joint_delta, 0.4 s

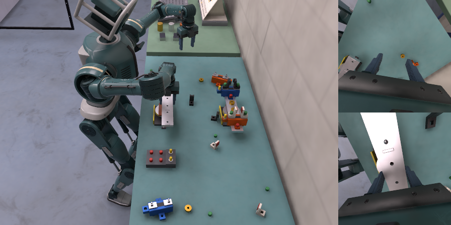R joints 113 15 -112 119 -76 66 -9, 321 -17 107, -1 0 -100, 97 25 -1, 56. L joints 89 78 -65 122 -77 110 -1, 342 339 229, 1 0 -100, 74 68 0, 64. Torso joints 405. Base. Camera 581 -1073 1110, -16 69 -70, 97 24 2

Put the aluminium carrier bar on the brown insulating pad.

R510499491537490482539490 L501500501500501501501500 B500500500
